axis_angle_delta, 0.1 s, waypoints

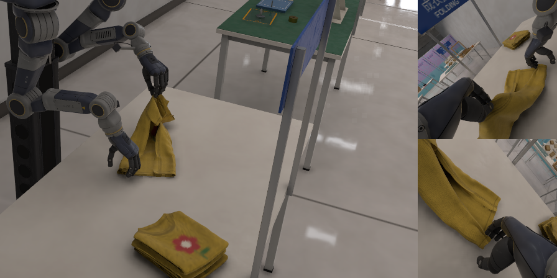R 342 -148 28, -24 -9 -97, 91 33 -25, 50, tips 15 14 124, 21 79 125, 4 79 125, -13 79 122, -28 82 110. L 307 132 177, 18 -8 -98, -91 38 -20, 0, tips 18 -45 122, 18 -56 126, 4 -50 124, -12 -47 122, -28 -49 110. Base. Camera 1116 -1482 1051, -29 82 -50, 91 39 11

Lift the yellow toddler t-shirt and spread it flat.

right position: 0.0 -0.1 0.3; rotation: -0.84 -0.53 -0.08 0.3; gripper: 6.0; thumb: 0.0 -0.4 0.0; index: 0.0 0.4 0.0; middle: 0.0 0.4 0.0; ring: 0.0 0.5 0.0; little: 0.1 0.4 0.0
left position: 0.7 0.0 0.1; thumb: 0.1 -2.3 -1.2; index: 0.2 1.9 -0.8; middle: 0.1 0.5 -0.3; ring: -0.1 -0.1 0.0; little: 0.0 -0.1 0.0
base: 0.1 0.0 0.0
